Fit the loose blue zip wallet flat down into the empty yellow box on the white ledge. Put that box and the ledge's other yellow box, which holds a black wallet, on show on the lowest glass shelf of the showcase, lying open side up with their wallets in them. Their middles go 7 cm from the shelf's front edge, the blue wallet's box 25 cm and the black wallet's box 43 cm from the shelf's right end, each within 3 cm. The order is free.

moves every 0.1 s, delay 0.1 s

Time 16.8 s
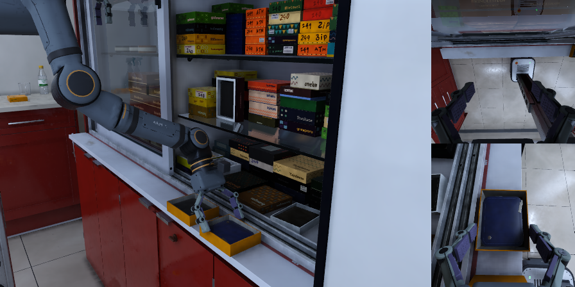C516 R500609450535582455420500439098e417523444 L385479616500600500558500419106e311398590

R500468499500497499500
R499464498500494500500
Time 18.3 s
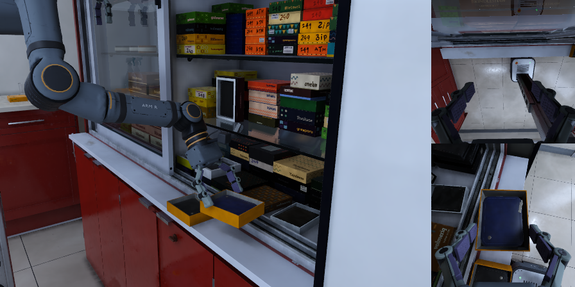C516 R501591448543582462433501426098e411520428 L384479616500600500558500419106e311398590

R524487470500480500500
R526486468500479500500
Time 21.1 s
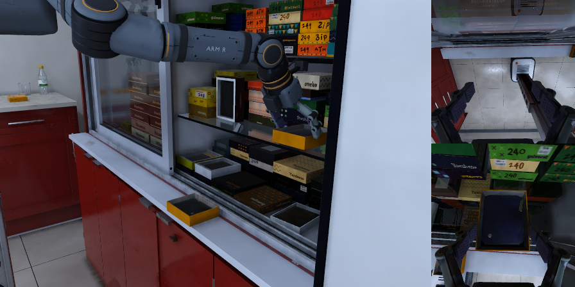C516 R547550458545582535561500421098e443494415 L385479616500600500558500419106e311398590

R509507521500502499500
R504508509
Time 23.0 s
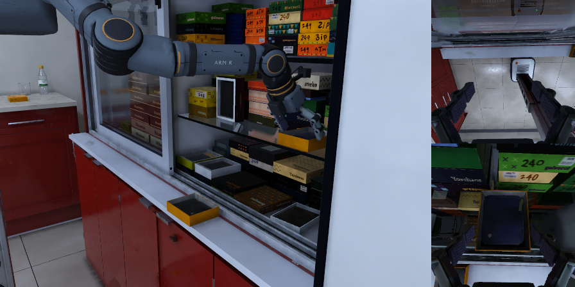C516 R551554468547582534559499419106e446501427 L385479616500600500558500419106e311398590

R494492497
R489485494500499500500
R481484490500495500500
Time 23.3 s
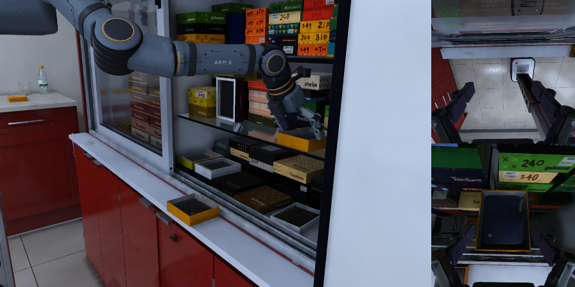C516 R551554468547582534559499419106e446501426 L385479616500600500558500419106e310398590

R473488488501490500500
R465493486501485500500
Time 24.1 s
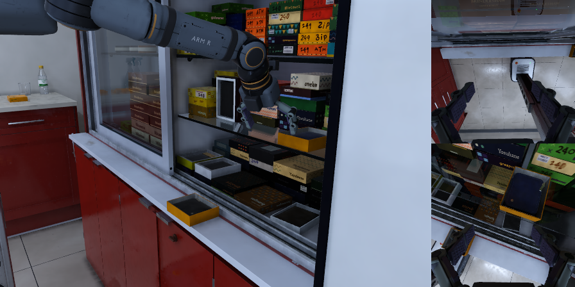C516 R528550459532582548584499445106e439479399 L385479616500600500558500419106e311398590

R459509495500477500500
R461516502500477501500
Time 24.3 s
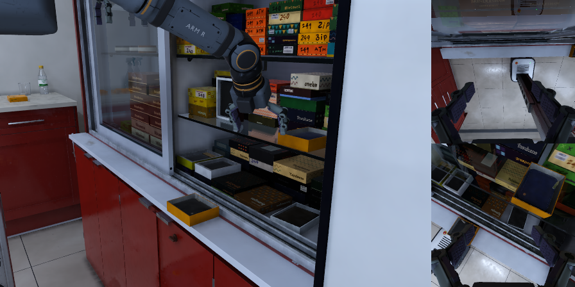C516 R521550457525582552590499457106e441465396 L385479616500600500558500419106e311398590

R463522508500477501500
R465529513500478501500
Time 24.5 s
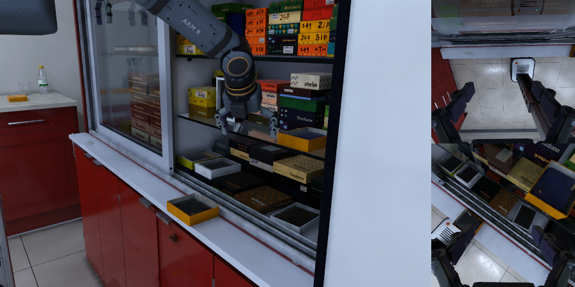C516 R514553457518582555595499470106e443462396 L385479616500600500558500419106e311398590

R467534516500478500500
R468537518500478500500
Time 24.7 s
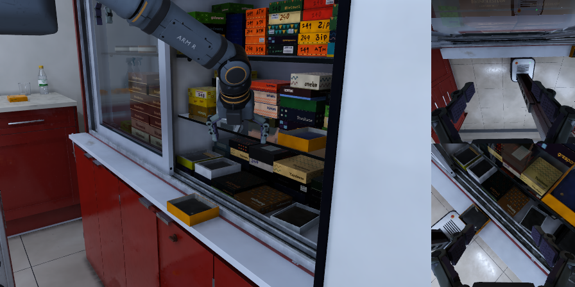C516 R508558459510582557599500484106e438473396 L385479616500600500558500419106e311398590

R468537520500478500500
R468538520500478500500
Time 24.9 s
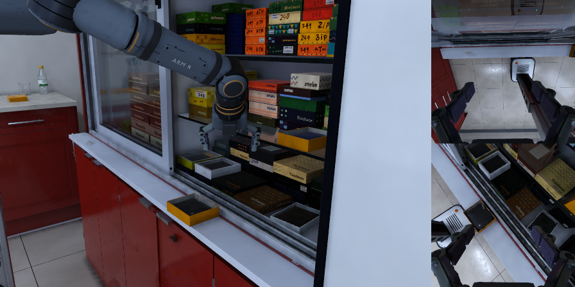C516 R503564462502582558600499497106e433485399 L385479616500600500558500419106e311398590

R468538520499478500500
R468538519499478500500
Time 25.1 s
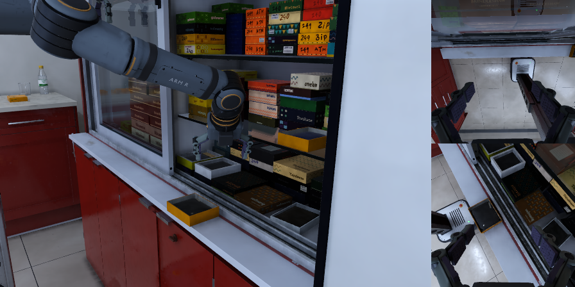C516 R498571466494581558599500511106e431495404 L385479616500600500558500419106e311398590

R468537519499478500500
R469538518500478500500
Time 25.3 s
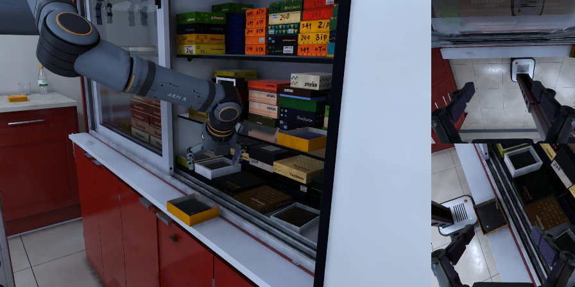C516 R492578469486582556597500524106e429502410 L385479616500600500558500419106e311398590

R472540517500478500500
R479544512499480500500
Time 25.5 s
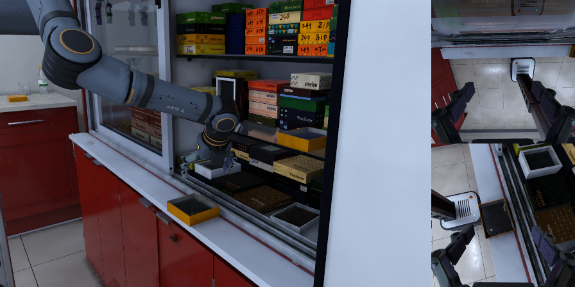C516 R487585473479582554593499537106e428508416 L385479616500600500558500419106e311398590

R487544508499483500500
R493537504499487500500
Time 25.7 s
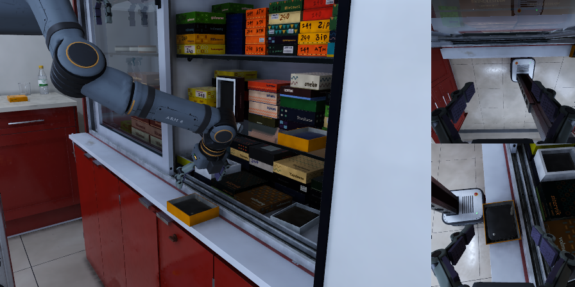C516 R483593475472581551587499549106e428512424 L384479616500600500558500419106e311398590

R496527501499491500500
R498514499
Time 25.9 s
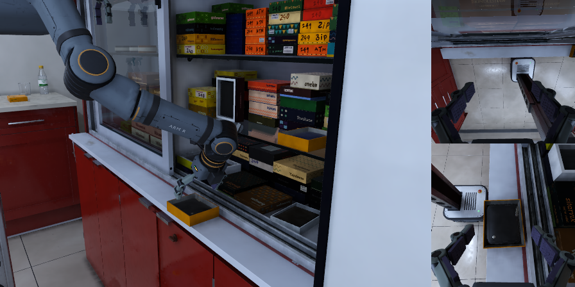C516 R481600476467581548582500557106e431515432 L385479616500600500558500419106e311398590

hold
hold
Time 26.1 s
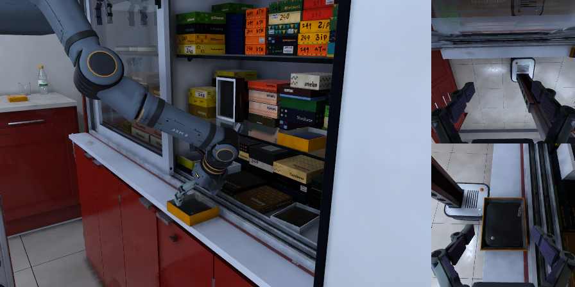C516 R481604477465581547580500560106e433515436 L385479616500600500558500419106e311398590

R499500499
hold
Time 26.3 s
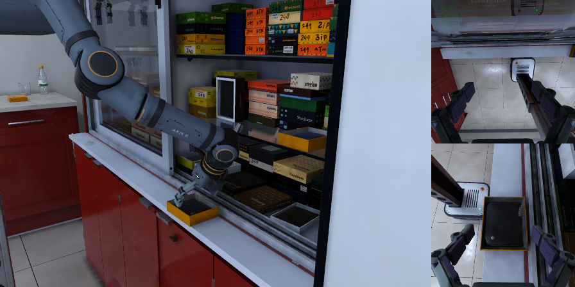C516 R481604476465582546580500560106e433515436 L385479616500600500558500419106e311398590

hold
R502502500
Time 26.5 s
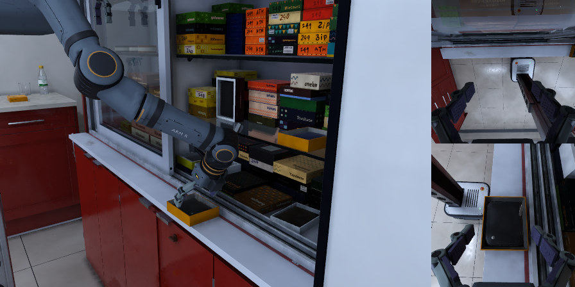C516 R481604476465582546580500560106e433515437 L384479616500600500558500419106e311398590

R503505501
R502508501500499499500
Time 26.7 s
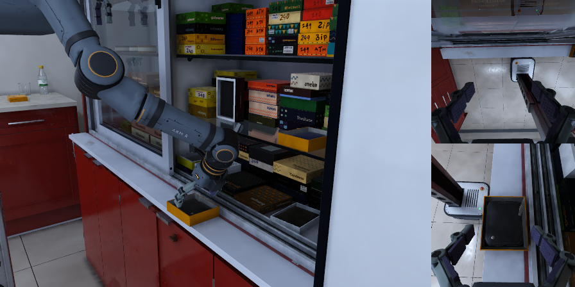C516 R481605476465582546580500560106e433515437 L385479616500600500558500419106e311398590

R501509501
R500510500
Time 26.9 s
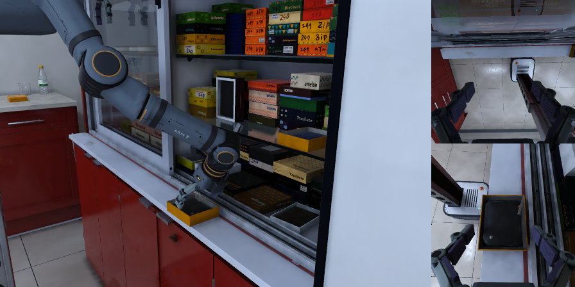C516 R482606477465582546580500560106e435514439 L385479616500600500558500419106e311398590

R499509500500500500500
R499507500
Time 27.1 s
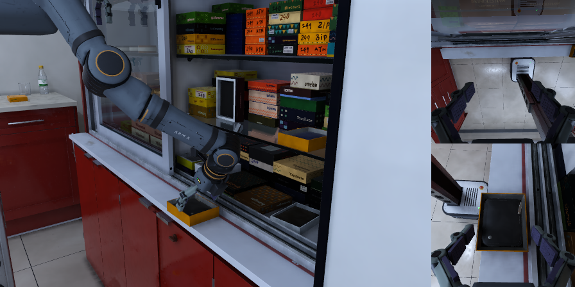C516 R482608477465582546580500561106e436514441 L385479616500600500558500419106e311398590

R499504499
hold
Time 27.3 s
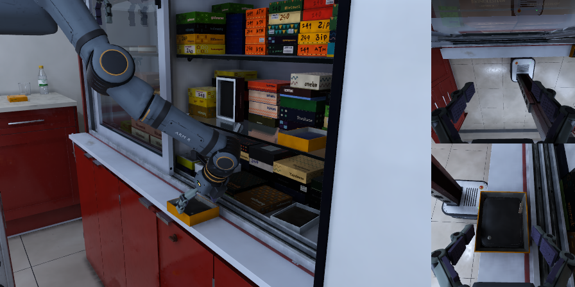C516 R482610477465582546580500560106e438514443 L385479616500600500558500419106e311398590

hold
hold
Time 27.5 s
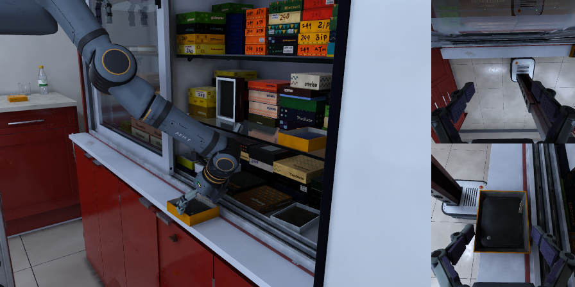C516 R482610477465582546580500560106e438513444 L385479616500600500558500419106e311398590

R499499499500500500489
hold
hold
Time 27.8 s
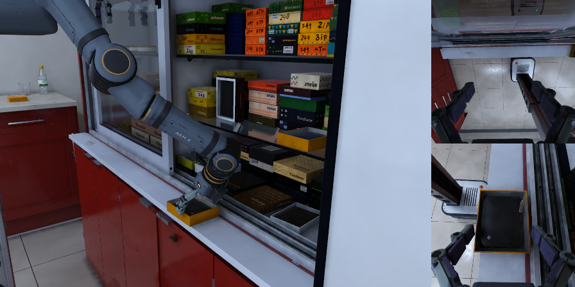C516 R482610477465582546580500560106e438513444 L385479616500600500558500419106e311398590

R499499500
hold
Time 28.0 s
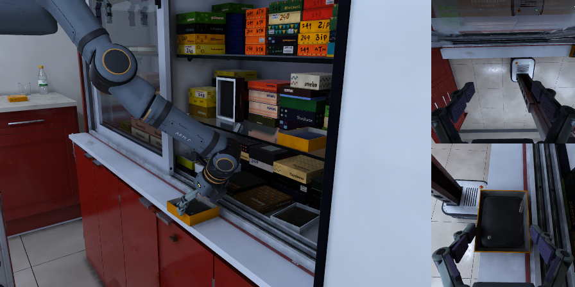C516 R482610477465582546580500560100e438513444 L385479616500600500558500419106e311398590

hold
R499496500
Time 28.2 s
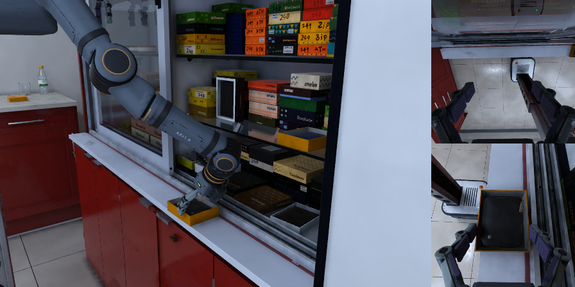C516 R482610477465582546580500560098e438513444 L385479616500600500558500419106e311398590

R498488500
R499478499500501500500
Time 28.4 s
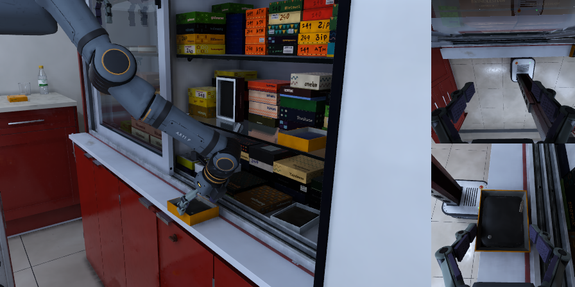C516 R482610477465582546580500560098e438513444 L385479616500600500558500419106e311398590

R498467499500503500500
R498463498501506500500
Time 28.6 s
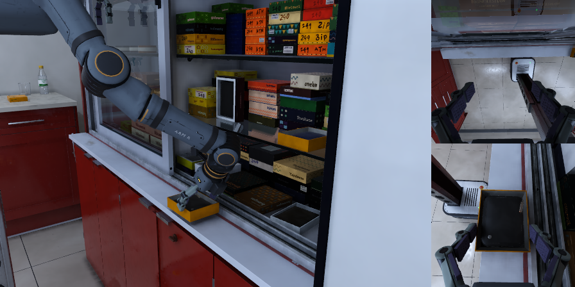C516 R482606477466582546580500560098e435514440 L385479616500600500558500419106e311398590

R497463499501509500500
R497469499501510500500
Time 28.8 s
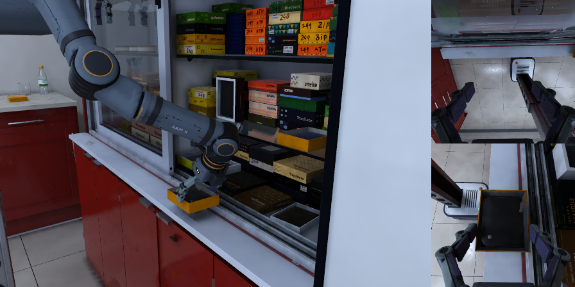C516 R482599476468582547582500557098e431515433 L385479616500600500558500419106e311398590

R498477500501509501500
R498485500501506501500
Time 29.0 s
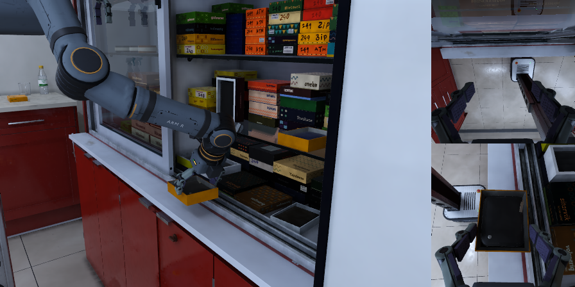C516 R481594476471583549586500551098e428514427 L384479616500600500558500419106e311398590

R499492500
hold
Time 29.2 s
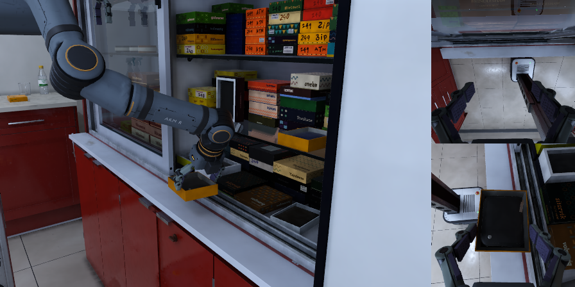C516 R481592476473582550588500548098e427513423 L385479616500600500558500419106e311398590

hold
hold
R498494502501504500500
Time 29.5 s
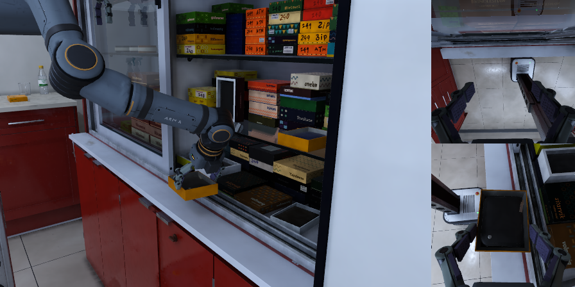C516 R481592476473582550588500548098e427512423 L385479616500600500558500419106e311398590

R497488506501508500500
R496481511500513500500
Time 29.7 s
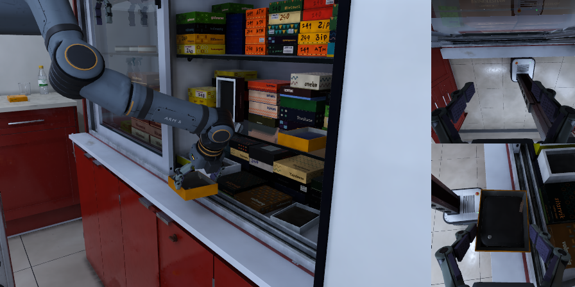C516 R481591476473582551588500547098e426512422 L385479616500600500558500419106e311398590

R496475515500517500500
R496471517500521500500
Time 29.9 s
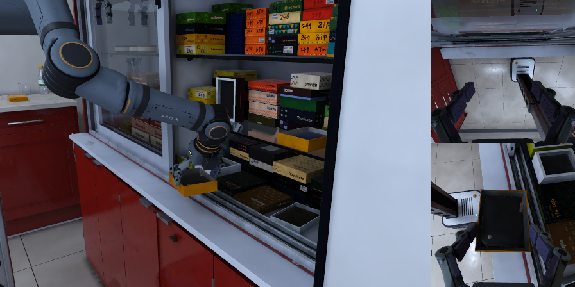C516 R481589478477582552591500541098e424511419 L385479616500600500558500419106e311398590

R495470517501522500500
R495469518501523501500
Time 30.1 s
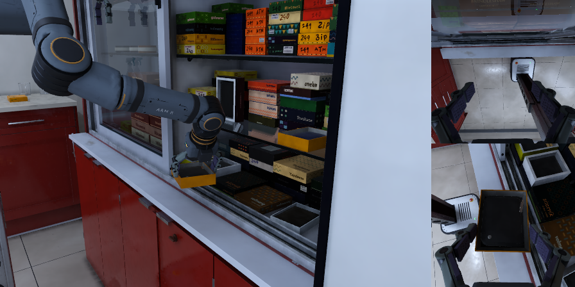C516 R481584481484582554596500529098e422509414 L385479616500600500558500419106e311398590

R495469518501523501500
R496469517501523501500
